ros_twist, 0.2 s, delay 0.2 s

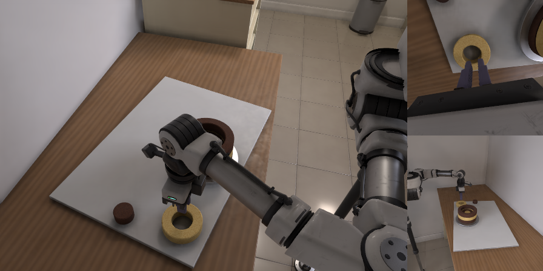R 586 248 98, 0 -1 -100, 0 -100 1, 14. Base. Camera 432 614 732, 21 -67 -72, -94 -33 3

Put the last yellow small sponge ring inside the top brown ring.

twist: {linear: {x: 0.000, y: 0.003, z: -0.041}, angular: {x: 0.00, y: 0.00, z: 0.00}}
gripper: {position: 0.014}
cmd_vel: {linear: {x: 0.000, y: 0.000}, angular: {z: 0.00}}
